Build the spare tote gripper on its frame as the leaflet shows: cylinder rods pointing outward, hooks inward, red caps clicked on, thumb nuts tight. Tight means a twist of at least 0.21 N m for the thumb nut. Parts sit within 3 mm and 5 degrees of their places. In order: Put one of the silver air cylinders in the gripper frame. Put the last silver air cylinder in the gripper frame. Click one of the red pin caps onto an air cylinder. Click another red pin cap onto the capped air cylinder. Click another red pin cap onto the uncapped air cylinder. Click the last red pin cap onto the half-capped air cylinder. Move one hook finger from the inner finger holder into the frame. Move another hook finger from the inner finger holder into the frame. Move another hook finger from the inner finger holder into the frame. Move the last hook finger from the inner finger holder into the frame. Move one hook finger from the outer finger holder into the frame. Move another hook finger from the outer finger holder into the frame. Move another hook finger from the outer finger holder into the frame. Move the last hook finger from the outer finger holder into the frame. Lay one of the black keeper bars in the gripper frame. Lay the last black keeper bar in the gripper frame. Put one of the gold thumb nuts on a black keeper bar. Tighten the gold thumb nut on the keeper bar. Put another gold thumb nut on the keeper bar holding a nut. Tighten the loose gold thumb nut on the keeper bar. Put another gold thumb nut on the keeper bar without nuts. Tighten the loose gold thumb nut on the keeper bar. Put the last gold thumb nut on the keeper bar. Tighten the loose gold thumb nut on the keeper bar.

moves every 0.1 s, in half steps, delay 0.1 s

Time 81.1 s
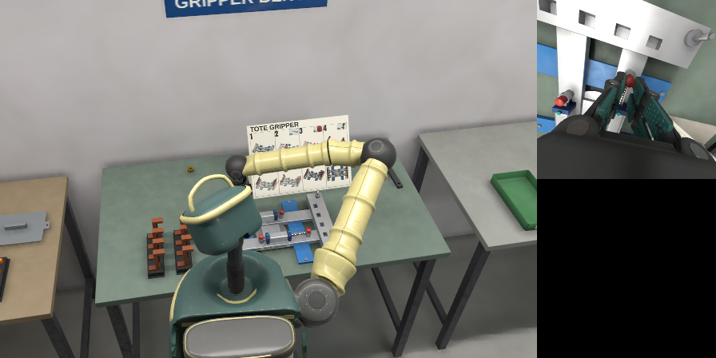C543 R481875602500600500480500598015e596786585

R500516500
R500514500
R499514498
R499514498
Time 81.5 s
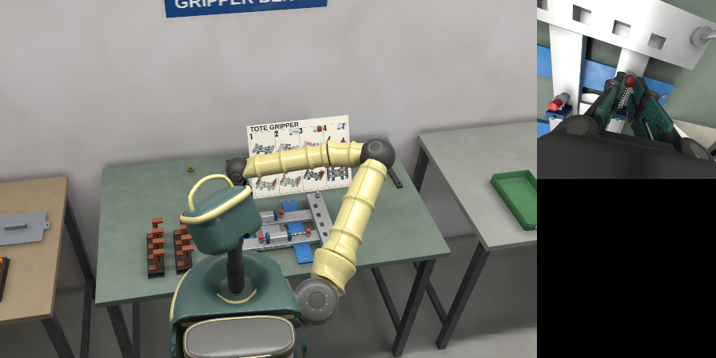C543 R481879602500600500480500598015e595788586

R499516498
R499516498
hold
hold
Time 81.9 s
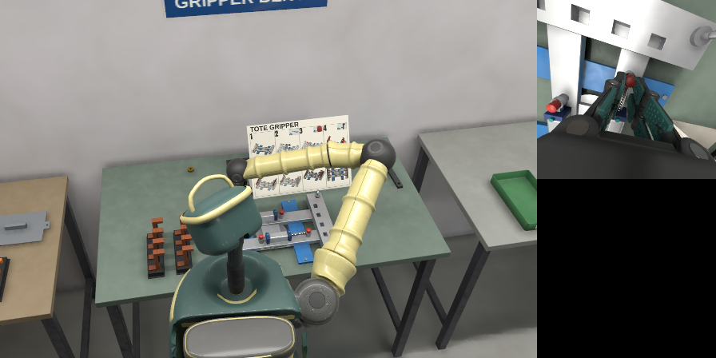C543 R481879602499600500480500598015e595788586

R499506498
R499498498
R499496498
hold
hold
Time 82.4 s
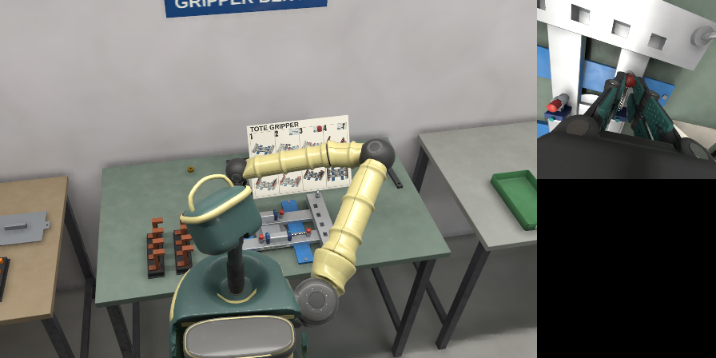C543 R481879602500600500480500598015e595788586

R499498498500500500514
R499500498500500500509
R500500500
hold
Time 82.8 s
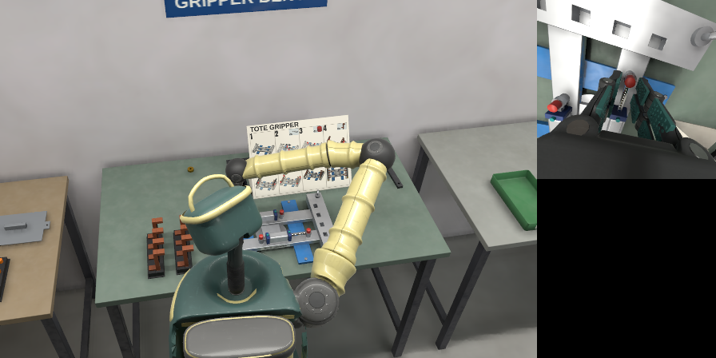C543 R481879602500600500480500598028e595788586

hold
hold
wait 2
R497476499
R488454496
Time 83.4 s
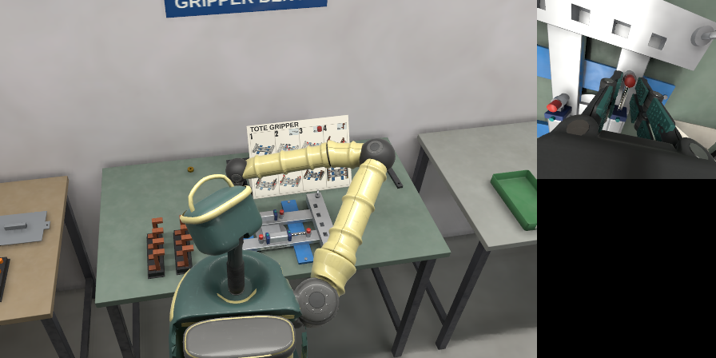C543 R481879602500600500480500598024e595788586

R455448487e463476505
R420454479499500498508e428472518
R394458473e402468524
R384460469
